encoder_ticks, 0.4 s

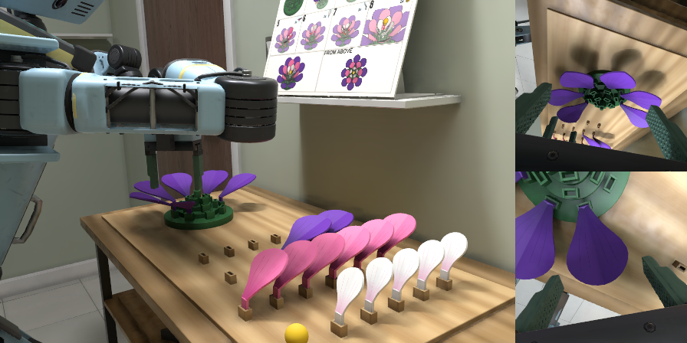R joints 113 34 -82 129 90 -98 -126, 359 -109 131, -2 -2 -100, 67 -74 0, 92. L joints 106 64 -58 127 108 -85 -21, 401 203 225, 2 -44 -90, 100 8 -2, 110. Torso joints 379. Base. Camera 3 -1014 351, 52 83 -21, 84 -53 -4
3331,2429,1117,3519,3074,931,610,92,3251,2772,1385,3493,3277,1079,1812,110,379,0,0,2048

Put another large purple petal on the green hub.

3350,2520,1144,3499,3111,926,898,92,3253,2772,1387,3493,3278,1078,1813,110,379,0,0,2048
